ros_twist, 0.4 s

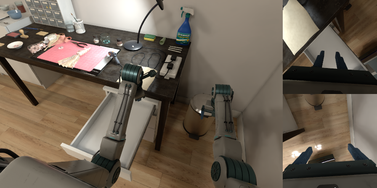R 713 -169 669, -1 -16 -99, -14 -98 16, 110. L 610 235 816, 35 6 -94, -69 -66 -30, 34. Head 21 46. Camera 130 29 1371, 65 25 -72, 36 -93 0

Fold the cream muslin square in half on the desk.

right_twist: {linear: {x: 0.000, y: 0.000, z: 0.000}, angular: {x: 0.00, y: 0.00, z: 0.00}}
right_gripper: {position: 0.110}
left_twist: {linear: {x: 0.162, y: -0.007, z: -0.006}, angular: {x: -0.11, y: 0.33, z: 0.07}}
left_gripper: {position: 0.034}
head: {pan: 0.00, tilt: 0.00}
